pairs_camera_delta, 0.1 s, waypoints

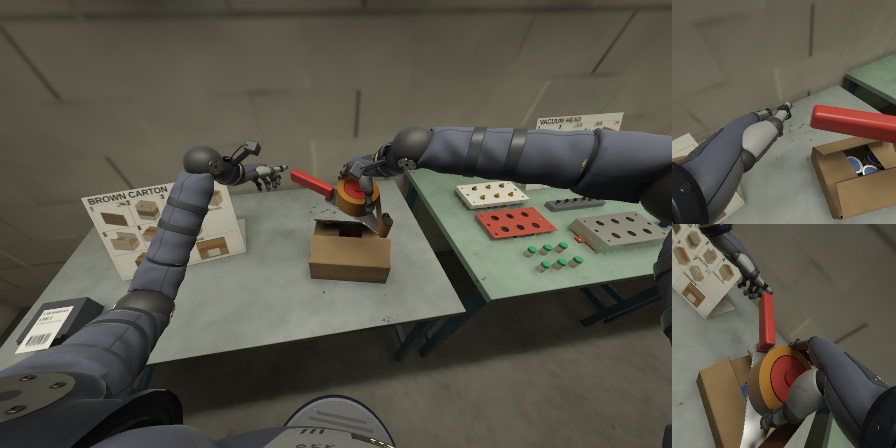R 51 -77 589, -7 62 78, -52 -69 50, 96, tips 16 -10 123, 21 109 122, 4 107 125, -12 104 122, -28 102 103. L -171 -88 665, 47 60 65, 3 72 -69, 0, tips 64 -95 80, 24 -81 105, 5 -84 111, -14 -78 106, -31 -69 91. Base. Head 9 47. Camera 1512, 0 -68 -73

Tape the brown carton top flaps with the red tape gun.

R: position x=+36 y=-25 z=-7 rotation rx=+14.3 ry=+10.6 rz=-2.0 grip=-8 thumb thumb_x=-4 thumb_y=+27 thumb_z=+2 index index_x=-3 index_y=-30 index_z=+6 middle middle_x=+2 middle_y=-17 middle_z=+2 ring ring_x=+2 ring_y=-12 ring_z=+2 little little_x=+0 little_y=+0 little_z=+0 | L: position x=+11 y=-13 z=+5 rotation rx=+7.8 ry=-4.9 rz=+14.8 thumb thumb_x=+0 thumb_y=+0 thumb_z=+0 index index_x=+0 index_y=+0 index_z=+0 ring ring_x=+0 ring_y=+0 ring_z=+0 little little_x=+0 little_y=+0 little_z=+0 | base forward=+0 left=+0 turn_left=+0.0 | head pan=-0.5 tilt=-0.1
